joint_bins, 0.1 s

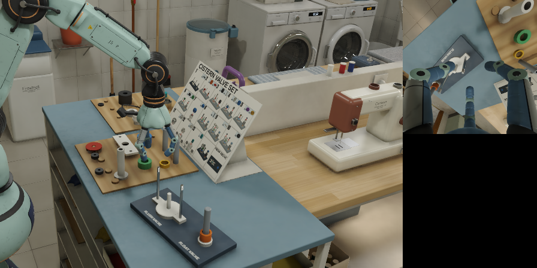R joints 18 13 107 2 54 -49, 423 -140 188, 0 -1 -100, 86 50 0, 64, tips 0 -40 146, 35 20 146, -34 20 147. Torso joints 300. Base. Camera -13 -1249 902, 41 77 -48, 90 -44 6

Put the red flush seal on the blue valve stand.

119 124 134 127 126 138 118 128 128 128 128 128 128 128 128 128 128 128 128 128
